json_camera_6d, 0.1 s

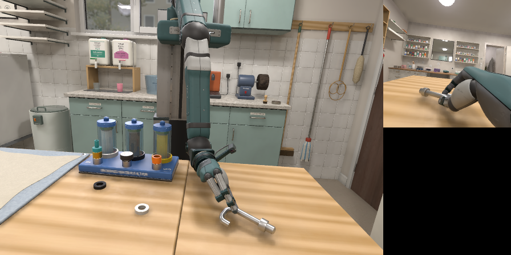R 91 174 498, 46 77 -45, -32 -33 -89, 0, tips 15 36 124, 16 57 126, 7 45 62. Base. Camera 325, 5 -96 -26
{"arm": {"position": [0.091, 0.174, 0.498], "rotation": [0.828, -0.551, -0.100, -0.323, -0.325, -0.889], "gripper": 0.000, "thumb": [0.015, 0.036, 0.124], "index": [0.016, 0.057, 0.126], "middle": [0.007, 0.045, 0.062]}, "base": [0.000, 0.000, 0.000]}

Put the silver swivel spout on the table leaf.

{"arm": {"position": [0.089, 0.173, 0.501], "rotation": [0.829, -0.550, -0.098, -0.321, -0.326, -0.889], "gripper": 0.001, "thumb": [0.017, 0.054, 0.118], "index": [0.019, 0.037, 0.118], "middle": [0.007, 0.045, 0.062]}, "base": [0.000, 0.000, 0.000]}
